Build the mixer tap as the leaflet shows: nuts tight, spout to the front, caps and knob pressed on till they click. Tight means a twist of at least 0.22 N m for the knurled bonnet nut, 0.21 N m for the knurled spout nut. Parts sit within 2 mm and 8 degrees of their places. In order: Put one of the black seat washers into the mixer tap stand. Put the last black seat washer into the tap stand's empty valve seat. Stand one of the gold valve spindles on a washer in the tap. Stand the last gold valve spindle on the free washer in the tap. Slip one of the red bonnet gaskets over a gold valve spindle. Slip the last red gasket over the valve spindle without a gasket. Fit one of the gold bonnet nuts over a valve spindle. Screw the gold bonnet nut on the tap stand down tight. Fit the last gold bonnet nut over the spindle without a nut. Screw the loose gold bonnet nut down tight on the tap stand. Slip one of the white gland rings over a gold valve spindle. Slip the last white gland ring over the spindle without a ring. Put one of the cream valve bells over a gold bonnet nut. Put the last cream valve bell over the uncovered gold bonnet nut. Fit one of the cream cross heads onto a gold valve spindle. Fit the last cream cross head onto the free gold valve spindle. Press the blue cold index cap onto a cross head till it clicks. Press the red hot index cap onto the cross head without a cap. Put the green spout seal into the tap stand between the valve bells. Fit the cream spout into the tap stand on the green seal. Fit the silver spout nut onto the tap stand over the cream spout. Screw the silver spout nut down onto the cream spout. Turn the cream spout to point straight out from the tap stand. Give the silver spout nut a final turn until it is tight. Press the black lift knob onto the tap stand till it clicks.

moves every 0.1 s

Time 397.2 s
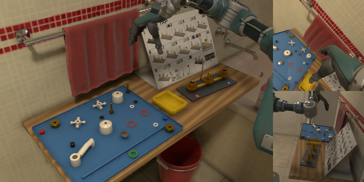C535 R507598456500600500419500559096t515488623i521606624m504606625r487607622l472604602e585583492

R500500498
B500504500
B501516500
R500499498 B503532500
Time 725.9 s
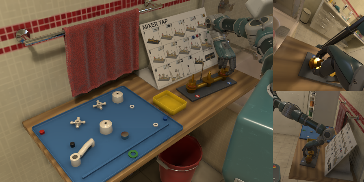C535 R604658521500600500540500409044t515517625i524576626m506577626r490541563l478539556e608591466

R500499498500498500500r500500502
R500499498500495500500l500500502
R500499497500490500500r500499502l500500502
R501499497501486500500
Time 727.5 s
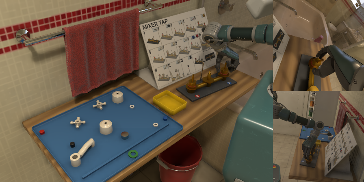C535 R604658520500600500596500527044t515517625i523576626m506577626r490540566l479539560e636589455

R501499498500463500500
R501499498500463500500e529512477
R501500498500464500500e527514477
R500500498500464501500
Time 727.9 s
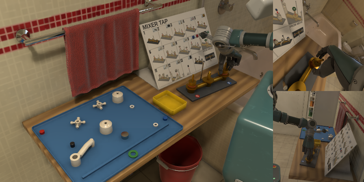C535 R604658520501600500570500572044t515517625i523576626m506577626r490540566l479539560e647594447

R500500498501463501500
R500500498501463500500
R500499499501464500500
R500499499500468500500e515507481
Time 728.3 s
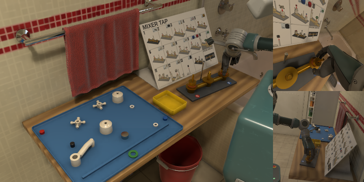C535 R604658520501600500525500597044t515517625i523576626m506577626r490540566l479539560e656596437

R501499499500473501500e511507485
R500499500500478501500e507504490
R500500500500482500500
R499500501500487500500
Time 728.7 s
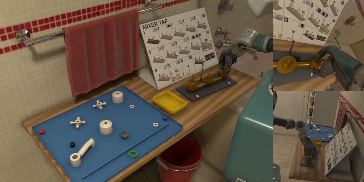C535 R604658521500600500492500600044t515517625i523576626m506577626r490540566l479539560e660598433

R499500500500492500500
hold
hold
hold
Rt500505500i500495500m500495500
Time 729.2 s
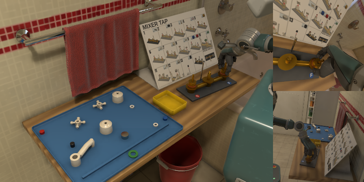C535 R604658521500600500485500599044t515517625i523576626m506577626r490540566l479539560e660598432

Ri500494500m500494500
Rt499505500i500494500m500494500
R500499499500499500500t499505500i500494500m500494500
Rt500505500i500494500m500494500
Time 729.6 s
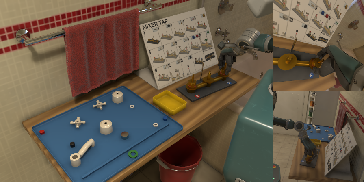C535 R604658521500600500485500599032t515523625i523569626m506570626r490540566l479539560e660598432

Rt500502500i500494500m500494500
Rt500505499i500497499m500497499
Rt501517495i499492497m500492496r500500498l500500498
Rt503529490i498487495m499488494r500500497l501500497
Rt503532488i498484495m499485493
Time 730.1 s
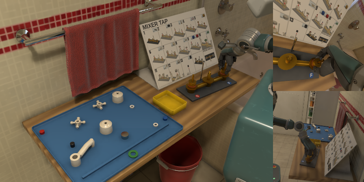C535 R604658521500600500484500599026t515525624i524566625m506567625r490540564l479539557e660598432

Rt503532489i498484495r500500497l501501497
Rt503531489m500485494r500500497
Rl500500498
R500499499501502500500r500500497l500500498
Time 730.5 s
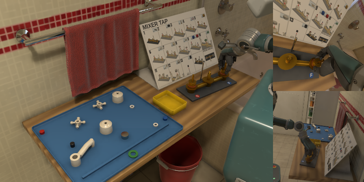C535 R604658521500600500484500599026t515525624i524566625m506567625r491540561l479540555e660598432

R500499499501504500500
R500499499500508500500r500501497l500501498
R500499499500512500500
R500499499500516500500
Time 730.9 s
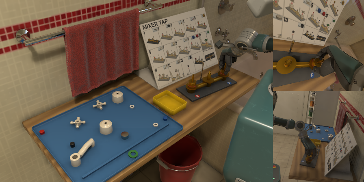C535 R604658521500600500497500600026t515525624i525566625m506567625r491541558l479541553e660597433

R500499499500519500500r499501498l500501498e493501509
R500499499500520500500e492501510
R499500499500520500500e491499512
R499500499500520500500t504531488i497484495r500502499
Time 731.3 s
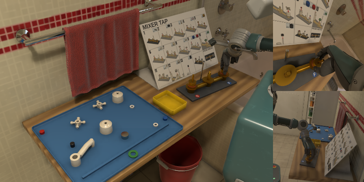C535 R604658521500600500525500597026t514525624i525566625m506567625r490542556l478541551e657597437

R500499499500520500500
R500499499500521500500
R500499499500521499500
R500499499500520499500
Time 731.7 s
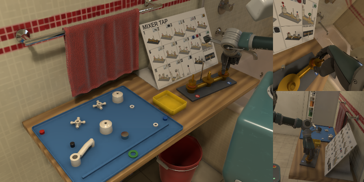C535 R604658521500600501552499586026t514526624i524566625m506567625r490543556l478541551e652595442

R500499499500520500500
R500499499500520500500
R500499498500520500500
R500499498499520500500
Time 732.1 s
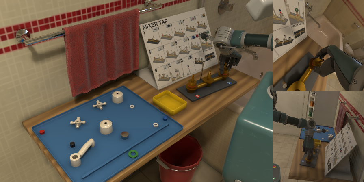C535 R604658521500600501574500568026t514526624i524566625m506567625r490543556l478541551e647593447

R500499498499520500500
R500499498500520500500
R500499498500520500500
R501500498500520500500t505531489
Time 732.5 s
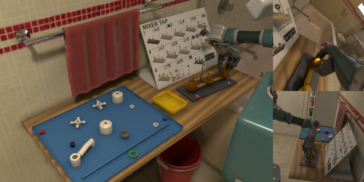C535 R604658521500600500590500544026t515526624i524566625m506567625r490543556l478541551e641591452

R501500499500520500500
R501499498500520500500e482492511
R500499498500521500500
R500499498500521500500
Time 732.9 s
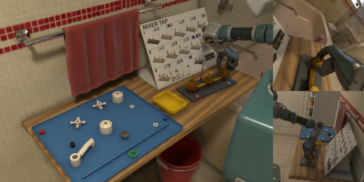C535 R604658521500600501599500517026t516526624i524566625m506567625r490543556l478541551e634588456

R500499498500520500500
R500499499500520500500
R500499499500520500500
R500499498500520500500
